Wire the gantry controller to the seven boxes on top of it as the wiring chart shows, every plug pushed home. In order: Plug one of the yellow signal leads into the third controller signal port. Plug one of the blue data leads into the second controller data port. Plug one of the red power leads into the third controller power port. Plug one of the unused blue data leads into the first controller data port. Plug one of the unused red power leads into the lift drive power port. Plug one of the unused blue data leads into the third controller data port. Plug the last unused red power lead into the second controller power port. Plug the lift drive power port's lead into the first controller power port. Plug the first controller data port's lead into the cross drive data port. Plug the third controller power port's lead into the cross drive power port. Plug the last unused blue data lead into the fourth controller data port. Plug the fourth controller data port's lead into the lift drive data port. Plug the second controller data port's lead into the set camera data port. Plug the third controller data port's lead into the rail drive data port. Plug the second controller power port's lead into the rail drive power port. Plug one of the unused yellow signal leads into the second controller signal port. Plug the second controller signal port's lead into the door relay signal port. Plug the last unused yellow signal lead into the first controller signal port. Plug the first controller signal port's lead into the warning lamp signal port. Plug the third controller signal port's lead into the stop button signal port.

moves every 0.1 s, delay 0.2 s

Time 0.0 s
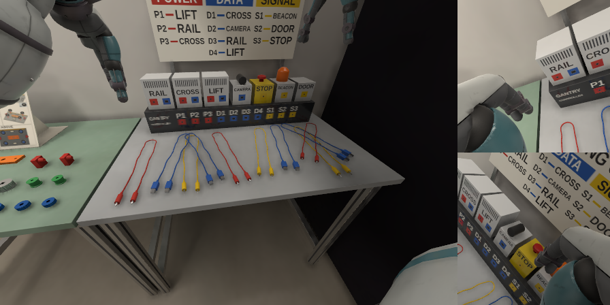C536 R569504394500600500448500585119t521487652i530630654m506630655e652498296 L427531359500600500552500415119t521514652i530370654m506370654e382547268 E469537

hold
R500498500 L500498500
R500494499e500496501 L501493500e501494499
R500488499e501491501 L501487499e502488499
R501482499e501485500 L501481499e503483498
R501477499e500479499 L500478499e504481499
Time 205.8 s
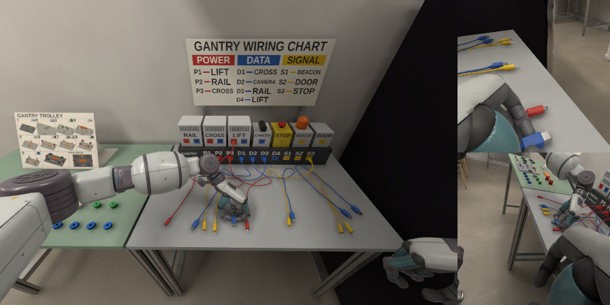C536 R603616275487596477413500549012t524536633i526581636m508554593e667527178 L505653336497588453400500506002t525460631i528427634m509447589e387582310 E500537

Li503517491m500500496
Lm500500496
Lm500500496
hold
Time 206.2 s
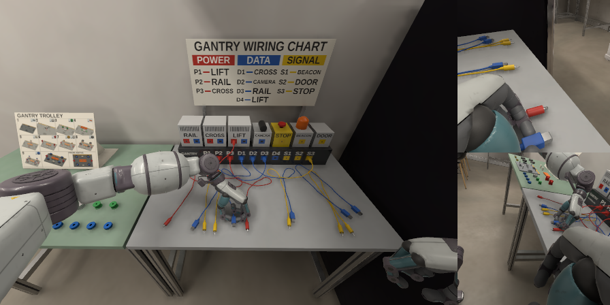C536 R603616275487596477413500549012t524536633i526581636m508554593e667527179 L505653336497588453400500506002t524459632i527427635m509446584e387582310 E500537

L500499500m500499497
L500496499
L501492499t503484493i503515491m500499498
L501488500t502488496i502512494m500499497
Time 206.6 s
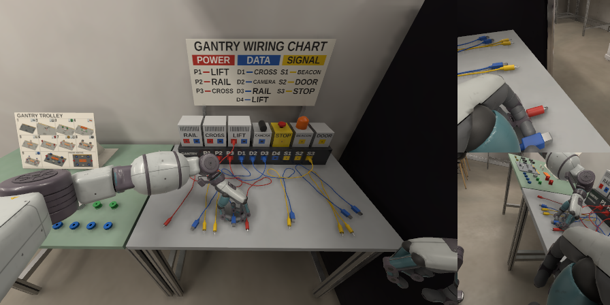C536 R603616275487596477413500549012t524536633i526581636m508554593e667527178 L505653336497588453400500506002t524459632i527427635m509446581e387582310 E500537

L500485501500498500500t502492498i501508496
L500484503500495501500t502493498m500499498
L498479507499489502500m500499500
L495472511499481504500e480476494
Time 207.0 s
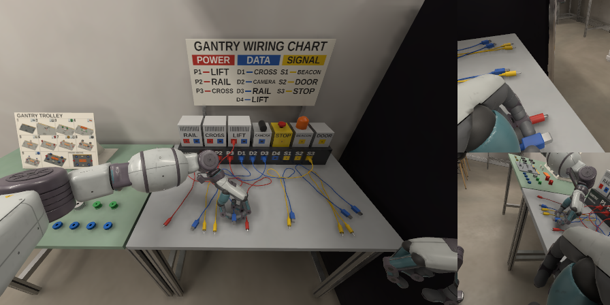C536 R602616275487596477413500549012t524536633i526581636m508554593e667527178 L505648336498588453400500504003t524459632i527427636m509445578e386580309 E500537

L492469514499475505500e474470491
L492471516499472504500t502491496i502509495e475471490
L493478518499472503500t502489495i502511494e477476489
L493483520499472503500t502487495i502513493
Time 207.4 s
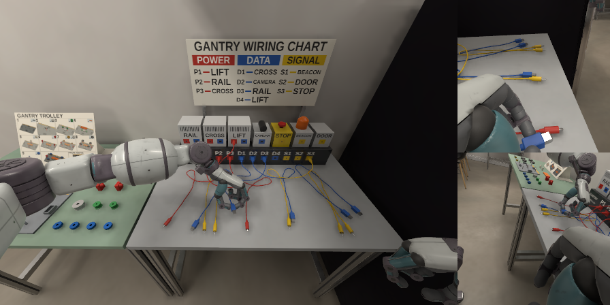C536 R603617275487596477413500549012t524536633i526581636m508554593e667527179 L503635342508588453405493470004t524459632i527427635m509444578e376569306 E500537

L492487520498472503500t503486494i503514492
L491489519498472503500t503484493i503516491
L491489519499471502500t503483492i503517490e487478492
L492491518499471502500t503482492i504518490e488477493
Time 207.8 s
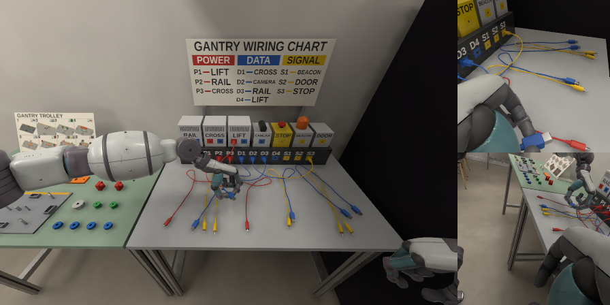C536 R603617275487596477413500549012t524536633i526581636m508554593e667527178 L500629350523587457425487435003t524459632i527427635m509444578e369560302 E500537

L493492517498472502500
L492493518498472502500
L491495518499471501500
L492496518500471501500
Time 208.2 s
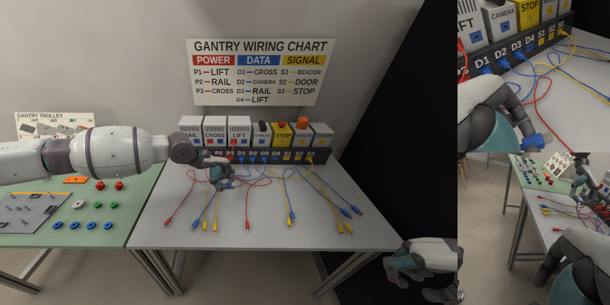C536 R602616275487596477413500549012t524536633i526581636m508554593e667527178 L497625358537587466458483411003t524459633i527427636m509444578e366553300 E500537

L492497519500471501500
L493498519500471501500e504504503
L493500518500471501500e507504506
L494498518501472501500
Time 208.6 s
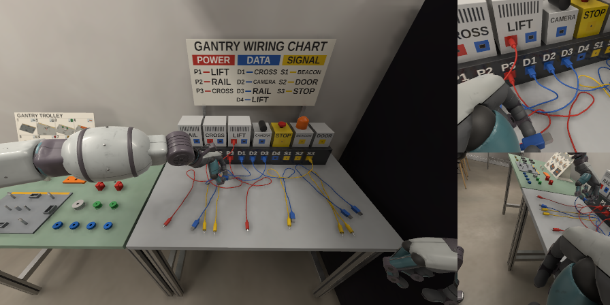C536 R603616275487596477413500549012t524536633i526581636m508554593e667527179 L494624367547586483498482402003t524459633i527427636m509444578e365554299 E500537

L494498518501472502500
L494497518502471502500
L496497516502471502500e521505517
L498497515503471503500e526503521
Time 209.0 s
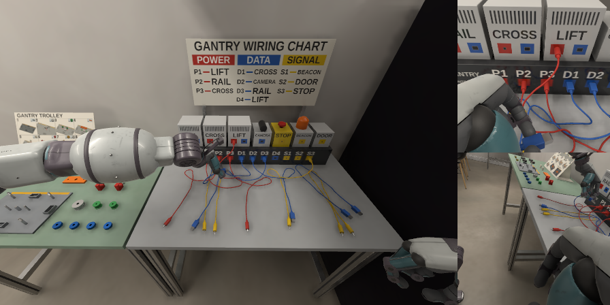C536 R603616275487596477413500549012t524536633i526581636m508554593e667527178 L492622375550587505538483409003t524459633i527427636m509444578e369557303 E500537

L498495515503471504500e531502523
L498496515503471505500e535503524
L499495516503471506500e539502525
L499496517502472506500e543503525
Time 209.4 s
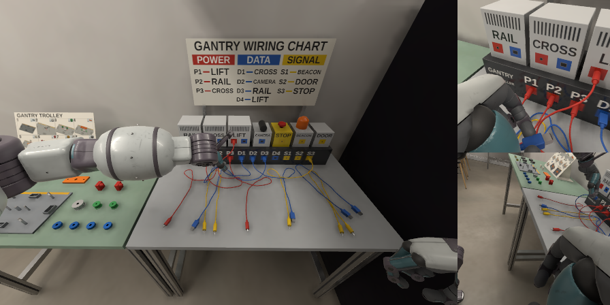C536 R603616275487596477413500549012t524536633i526581636m508554593e667527178 L490620382542587524568487428003t524459633i527427636m509444578e377558309 E500537

L499496519502472506500e546503525
L500497522502471507500e549504524
L501499526501473506500e550505522
L502502532500478504500e545505517
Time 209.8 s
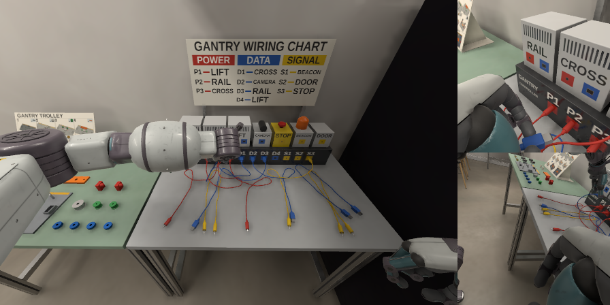C536 R603616275487596477413500549012t524536633i526581636m508554593e667527179 L488618391520588543594495466003t524459633i527427636m509444578e398559321 E500537

L502505533499484503500e536505512
L502504531500490502500e529502509
L501504527500494501500
L500503522
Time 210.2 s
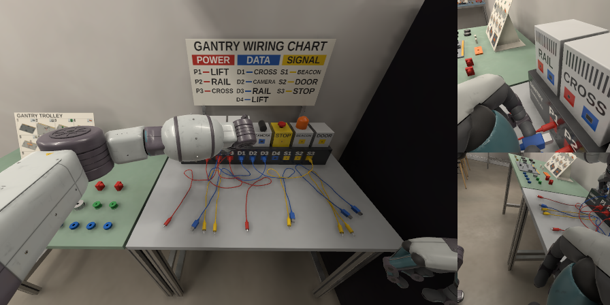C536 R602616275487596477413500549012t524536633i526581636m508554593e667527178 L488619403506589545599498489003t524459633i527427636m509444578e410561326 E500537

L500502517
L500502511
L500502506t504483492i503517490
Lt504487495i503513493
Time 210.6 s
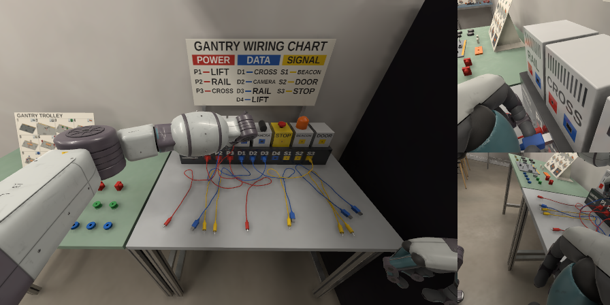C536 R603616275487596477413500549012t524536633i526581636m508554593e667527178 L488620413504589545600499493003t524459633i527427636m509444578e417561328 E500537

Lt503491497i502509495m500500499
Lt503492497
L500500500
Lm500500501
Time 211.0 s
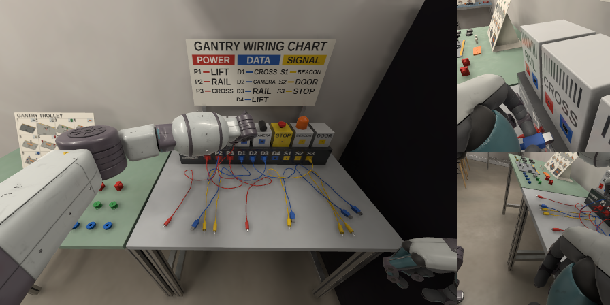C536 R603616275487596477413500549012t524536633i526581636m508554593e667527178 L488620413504589546600499492003t525459633i528427636m509444577e418561328 E500537

hold
L500499502
L500497505499499501500
L499495508499498501500
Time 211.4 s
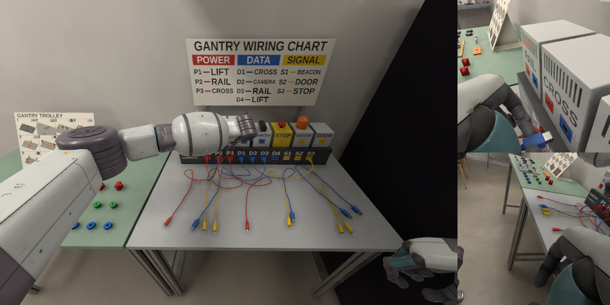C536 R603616275487596477413500549012t524536633i526581636m508554593e667527178 L488620413504589546600499492003t526459633i527427636m509444578e418561328 E500537

L500495509499497501500
L499496508
L500498507e506495502
L499499507
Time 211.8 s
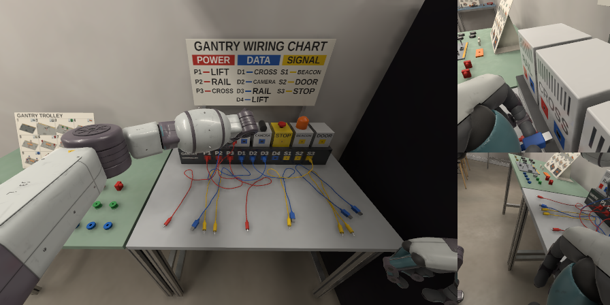C536 R603616275487596477413500549012t524536633i526581636m508554593e667527178 L488619417502590544600500495003t526459633i527427636m509444578e420561329 E500537

L500500507
L500501505
L500500504t502490496i501510495
Lt502488495i502512494
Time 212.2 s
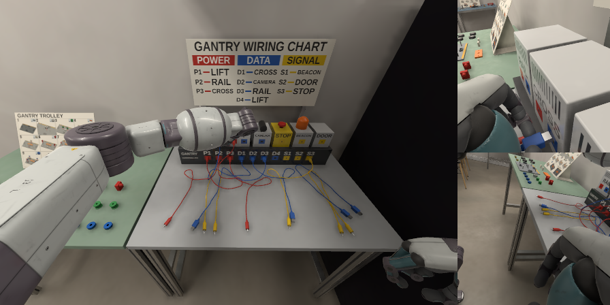C536 R603617275487596477413500549012t524536633i526581636m508554593e667527179 L487618419502590544600500495004t526460633i527427635m509444578e422560330 E500537

Lt503486494i503513493
Lt503484494i503515492
Lt503481492i503518490
L500500501i503518490
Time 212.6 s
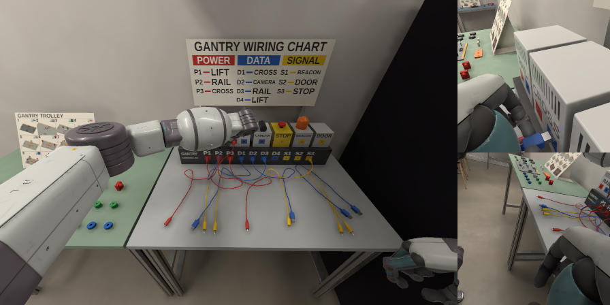C536 R603617275487596477413500549012t524536633i526581636m508554593e667527179 L487618419502589545600500496003t525459633i527427635m509444578e422560330 E500537

L500500500t504482492
L501500498i498519488
L500499497t505485493i500518489
L500498498t504489495i501514492m500500499
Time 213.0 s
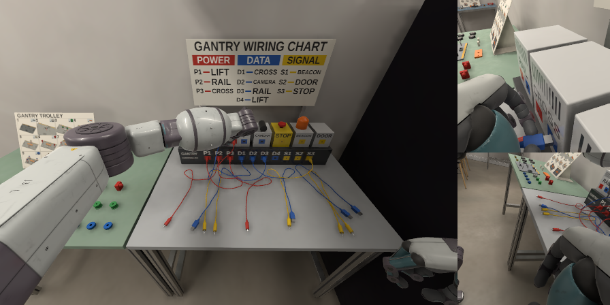C536 R603617275487596477413500549012t524536633i526581636m508554593e667527178 L487618418502590545600500495002t524458633i528427636m509444578e422560329 E500537

L501497500t503492497i502509495
L501499502
L501500505i501509495
L500501506m500500501
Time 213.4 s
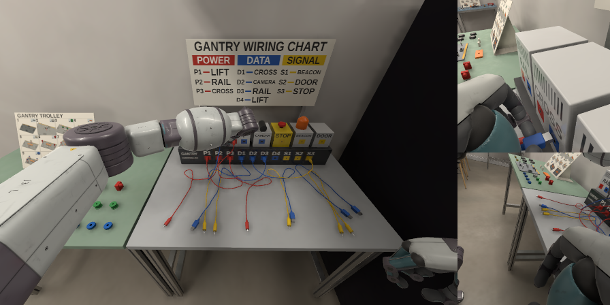C536 R603617275487596477413500549012t524536633i526581636m508554593e667527179 L488618419502590544600500495003t526459633i527427636m509444577e422560329 E500537

Lt502490496i501511494
L500501503t502488495i502512494
Lt502486494i503513493
Lt502484493i503515492
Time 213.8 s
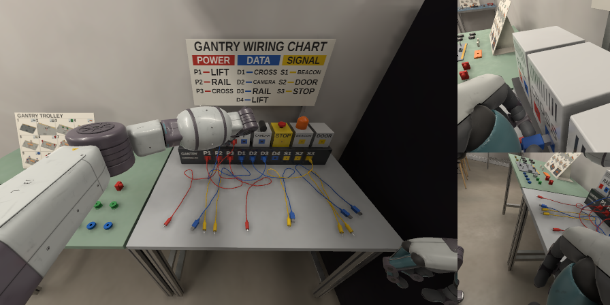C536 R603617275487596477413500549012t524536633i526581636m508554593e667527179 L488618420502590544600500495003t526459633i527427635m509444578e423560329 E500537

Lt503483492i504517491
L500500503t500482491i503518490
L500501505
L503501507
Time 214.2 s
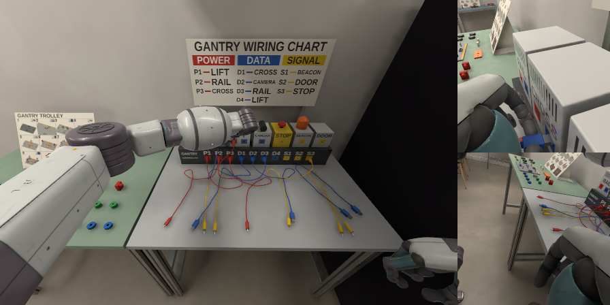C536 R603617275487596477413500549012t524536633i526581636m508554593e667527179 L487618420501590544600501496002t527458633i535427636m509444578e423560330 E500537

L502502507
L502502507
L501502508
L501501509
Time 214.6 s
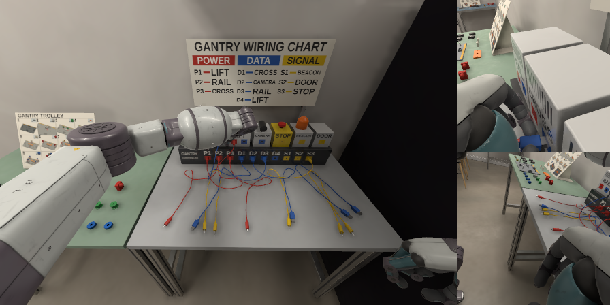C536 R603617276487596477413500549012t524536633i526581636m508554593e667527179 L487618422502589545600500496002t522457632i528426636m509444578e424560330 E500537

L501501511
L501501512
L500501513
L500501511
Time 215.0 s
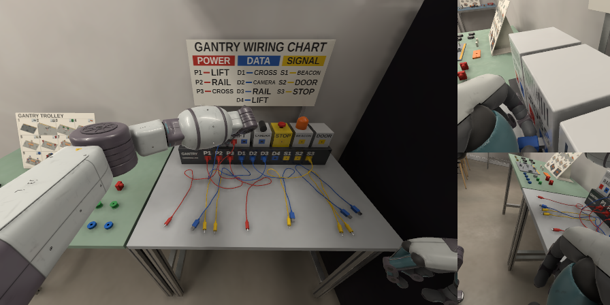C536 R603616276487597477413500549012t524536633i526581636m508554593e667527179 L487618423502589545600500496002t520457632i528426636m509444578e425560330 E500537

L500501509500500500500
hold
hold
L500500505t504492497i501510495
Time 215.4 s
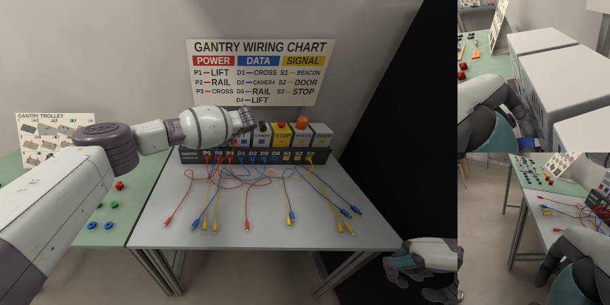C536 R603616276487597477413500549012t524536633i526581636m508554593e667527179 L487618424501589545600500496002t519457632i528427636m509444578e425560331 E500537

L499500502t501500500i500501500
Lt500501500i500499500
Lt500501500
Lt500501500i500498500
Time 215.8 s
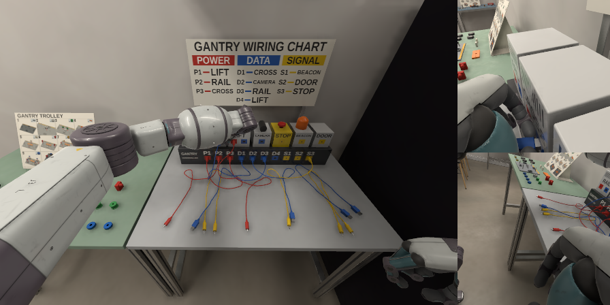C536 R603617275487596477413500549012t524536633i526581636m508554593e667527179 L487618423502589545600500496003t519459632i528426636m509444578e424560330 E500537

L500501501
L500502495t500504500i500495500
L500503488t501505500i500495500
L500504483t500503500
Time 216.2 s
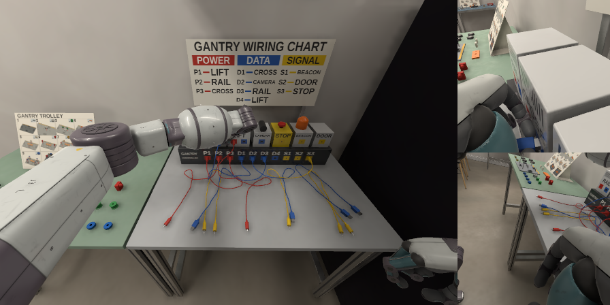C536 R602617275487596477413500549012t524536633i526581636m508554593e667527179 L487618423502589545600500496006t519460632i528424636m509444578e424560330 E500537

L500503481t502500501i499498500m500501506e490501498
L501502487t504499501i499500500m500502509
Li499501499m500502509
L500500500m500501508
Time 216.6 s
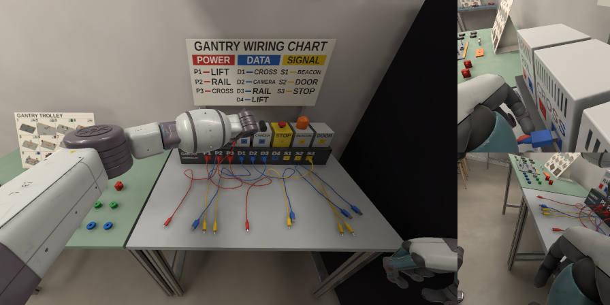C536 R603616275487596477413500549012t524536633i526581636m508554593e667527179 L488619416502589545600500496010t521463633i527420636m509445583e421561329 E500537

Lt502499500i500503499m500500506
Lt501496500i500505500
Li500505500
Lt500496500i500505500
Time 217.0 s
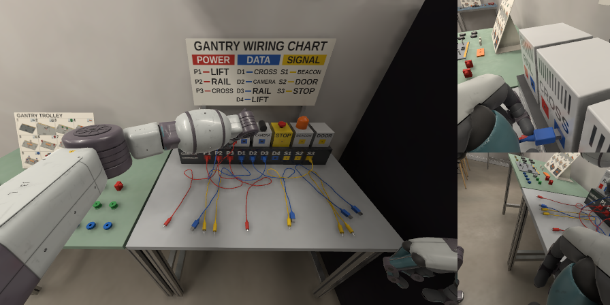C536 R603616275487596477413500549012t524536633i526581636m508554593e667527178 L488619416502589545600500496007t524462633i527423635m509446592e421561329 E500537

Lt500497500i500505500
Lt500497500i500501500
Lt500497500i500499500
Lt501498498i501503498
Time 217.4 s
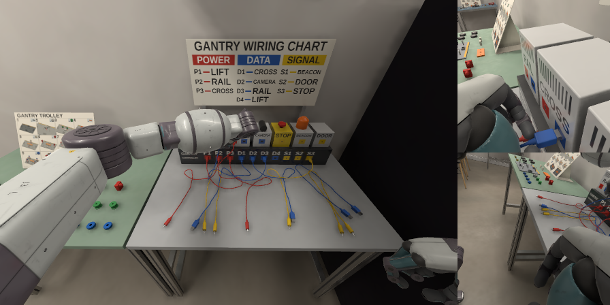C536 R603616275487596477413500549012t524536633i526581636m508554593e667527178 L488619416502589545600500496001t524458633i527428636m509446592e421561329 E500537

Lt501492496i502511495m500500497
Lt502486492i503517491m500501496
Lt502487494i503514493
Lt501491496i502510495m500500496
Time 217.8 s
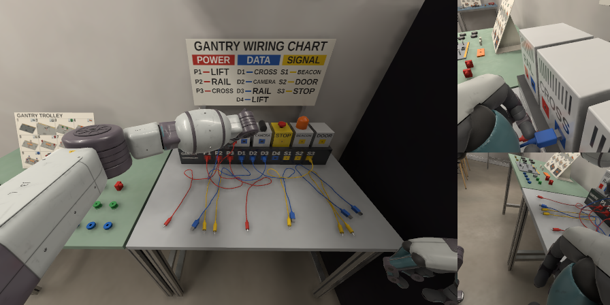C536 R603616275487596477413500549012t524536633i526581636m508554593e667527178 L488619416502589545600500496000t524457633i527428635m509446590e421561329 E500537

Lt501493496i502509496m500500496
Lt501491495i501510494m500500496
Lt501493496i501509496m500500496
Lm500500496
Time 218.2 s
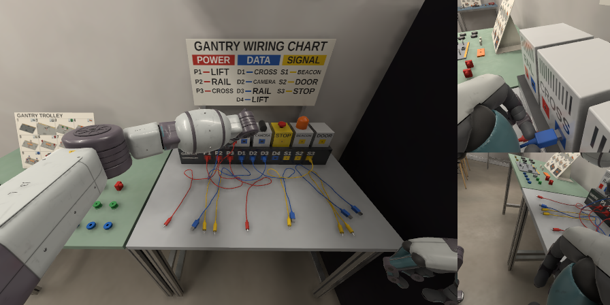C536 R603616275487596477413500549012t524536633i526581636m508554593e667527178 L487619416502589545600500496000t524458633i527428636m509446586e421561329 E500537

Lt501492496m500500496
Lm500500497
Lm500499498
Lm500498498
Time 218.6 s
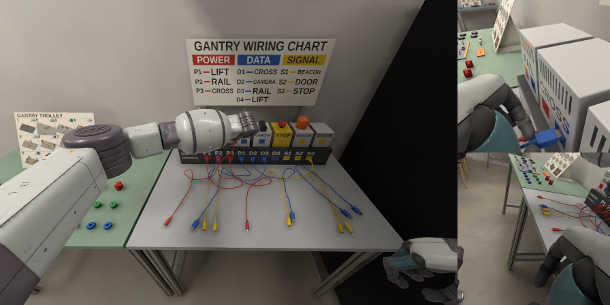C536 R603616275487596477413500549012t524536633i526581636m508554593e667527178 L488619416502589545600500496000t524458633i527429636m509446580e421561329 E500537

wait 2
L500500503
L500500505
L500500507t501491495i502510494
L500500508t502489494i502512493
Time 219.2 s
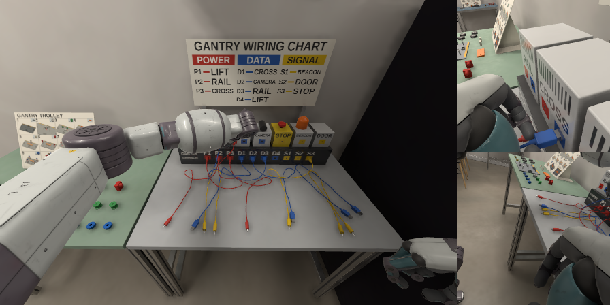C536 R603616275487596477413500549012t524536633i526581636m508554593e667527179 L487619416502590545600500496001t524458633i527428636m509444579e421561329 E500537

L501500509t503487494i503513492
L501500510t503485493i503515491
L501500511t504484492i504517490
L501500512t504483491
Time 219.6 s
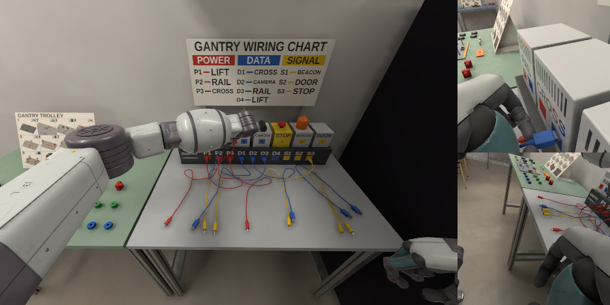C536 R603616275487596477413500549012t524536633i526581636m508554593e667527179 L487619418502589545600500496001t522458633i527428636m509444579e422561329 E500537

L501500512500500499500
L501499513
L500499513
L500499514
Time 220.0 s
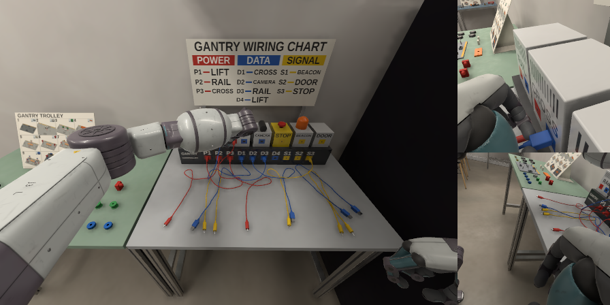C536 R603616275487596477413500549012t524536633i526581636m508554593e667527179 L488619420502589545600499496001t519458633i527428636m509444579e423562330 E500537

hold
hold
hold
L500499509t505491497i502509495
L500499507t501500500i500501500
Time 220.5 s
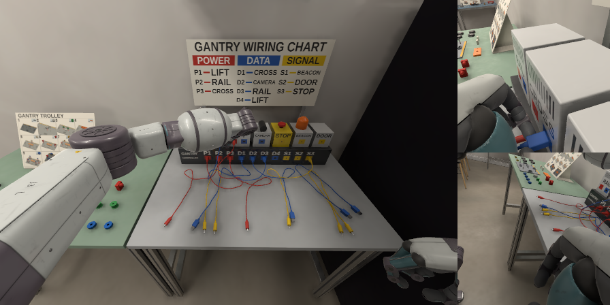C536 R603616276487597477413500549012t524536633i526581636m508554593e667527179 L488619422502589545600499496001t516458632i527428636m509444579e424562330 E500537

Lt500501500i500499500
hold
Lt503501500i500499499
hold
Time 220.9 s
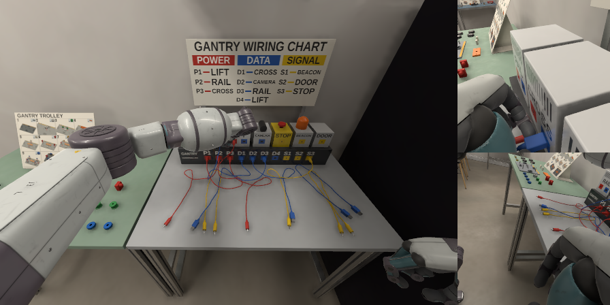C536 R603616275487596477413500549012t524536633i526581636m508554593e667527179 L488619422502589545600499496005t514460632i527426636m509444579e424561329 E500537

Lt502504500i499495499m500500501
Lt506506501i499492500m500501506
Lt507506501i499493500m500502509
Lt507502501i500497500m500502509
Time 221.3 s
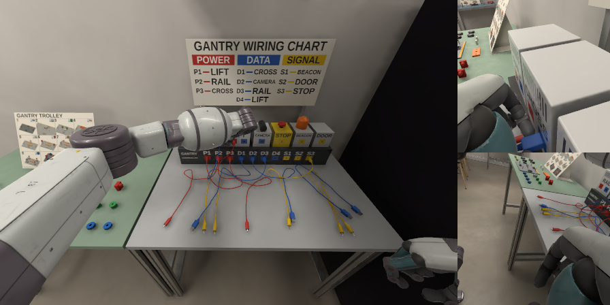C536 R603616275487596477413500549012t524536633i526581636m508554593e667527178 L488619422502589545600499496010t517464632i526422635m509445580e424561329 E500537

Lt503498501i500501500m500500507
L500496498m500499505
L500492495t500498500m500499504
L500488488
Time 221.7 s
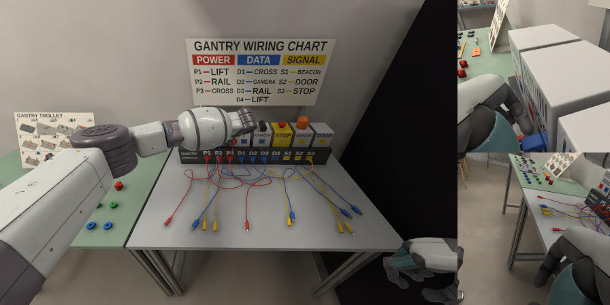C536 R603616275487596477413500549012t524536633i526581636m508554593e667527178 L488619422502589545600499496013t523466634i526419635m509446590e424561329 E500537

L500486481
L500486472t501500500e485493497
L501488464500503500500i500499500e480494496
L503493457501512500500e468496492
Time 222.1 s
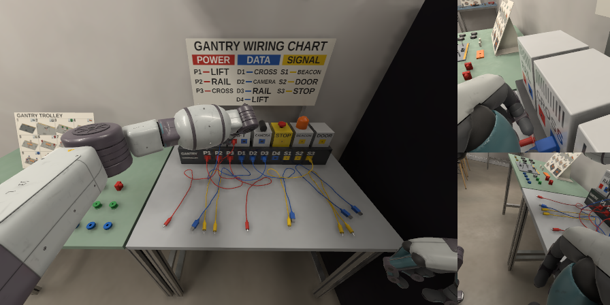C536 R603616275487596477413500549012t524536633i526581636m508554593e667527178 L488614416502589545600499496011t524464633i526420636m509445593e421560329 E500537

L505500454501522500500e459498488
L507503459501528500500e457496485
L508506466501531499500e458496483
L509509472501532499500e457497481
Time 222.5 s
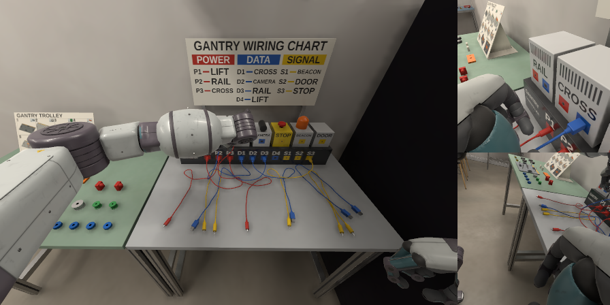C536 R602616275487596477413499549012t524536633i526581636m508554593e667527178 L490611398512588545597500475012t524464634i526419636m509445593e408558325 E500537

L509510475501532499500e458499480
L509509477501532498500e459499478
L508507478501533497500e459499476
L508507479501533497500e461498475
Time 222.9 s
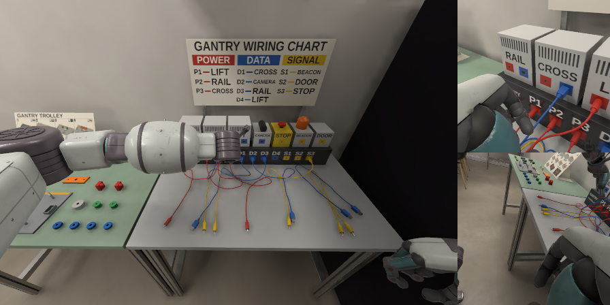C536 R602616275487596477413499549012t524536633i526581636m508554593e667527178 L495615385533587536572501431012t524464634i526419636m509445593e388557316 E500537

L509507480501533497500e465499476
L509505482501533497500e468498476
L509506483500533497500e472495479
L509504484500533497500e478490483
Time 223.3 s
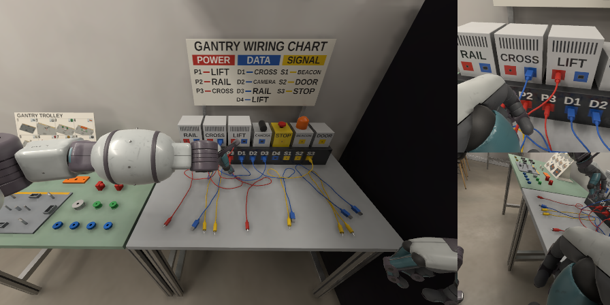C536 R603616275487596477413500549012t524536633i526581636m508554593e667527178 L500618376548586517533500406012t524464634i526419636m509445593e374556307 E500537

L509505484499533497500e484486488
L509504484499533497500e490480493
L509505485499531496500e499474500
L508505488499526497500e505471505
